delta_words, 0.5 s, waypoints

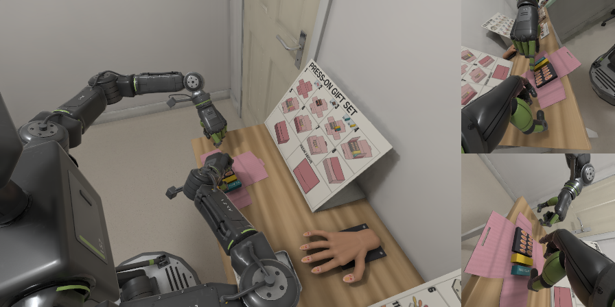R -29 692 482, 42 88 21, -14 -16 98, 43, tips 16 14 110, 15 101 125, 6 43 74, -10 40 66, -21 39 59. L -76 709 636, 4 100 -7, -55 8 83, 19, tips 17 -23 106, 17 -70 107, 6 -44 74, -10 -40 66, -22 -39 59. Base. Camera 1548, -1 77 64, 100 2 0

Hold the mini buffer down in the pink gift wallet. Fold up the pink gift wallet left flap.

R left 3 down 3 away 1 tipnear 2 ccw 20 tipright 9 close 10t501509497i500501500m500500500r500500500l500500500 L right 4 down 11 near 8 cw 7 close 1t500498499i500499500m500500500r500500501l501500500 B500500500
